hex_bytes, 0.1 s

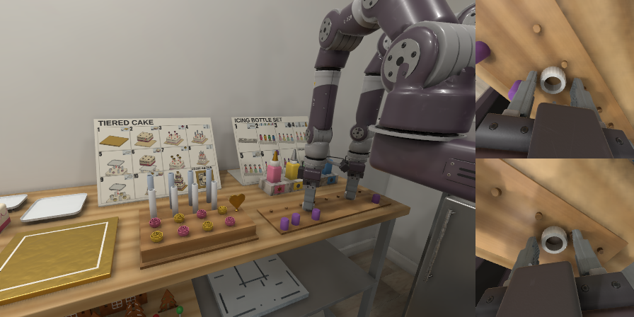R 431 343 753, 0 100 0, 39 0 92, 52. L 248 341 662, 0 100 -1, 40 1 92, 52. Base. Camera 376, 1 29 96, 100 -3 0

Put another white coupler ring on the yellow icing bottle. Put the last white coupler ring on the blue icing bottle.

8048068058127FD7FFDF67F67F5809800800800DED800800800
